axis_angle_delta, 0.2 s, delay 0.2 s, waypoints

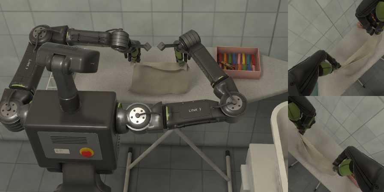R 423 -350 1089, 2 1 -100, 98 21 2, 0, tips 9 37 125, 17 49 125, 4 52 126, -13 47 122, -27 49 109. L 423 -169 1085, 1 0 -100, -98 21 -1, 0, tips 10 -56 121, 27 -49 125, 4 -72 124, -12 -55 121, -28 -57 109. Camera -913 -367 2268, 69 9 -72, 8 -100 -5

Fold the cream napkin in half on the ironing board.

right position: -0.3 0.1 2.7; rotation: -0.40 0.91 0.00 1.0; thumb: 0.8 2.5 -0.9; index: 0.2 -1.3 -0.5; middle: 0.0 -0.7 -0.3; ring: 0.0 0.0 0.0; little: 0.0 0.1 0.0
left position: -0.1 1.0 2.5; rotation: 0.24 0.93 0.27 0.9; thumb: 0.6 -1.3 -0.6; index: -0.7 1.3 -0.5; middle: 0.0 0.2 -0.1; ring: 0.0 0.0 0.0; little: 0.0 -0.1 0.0
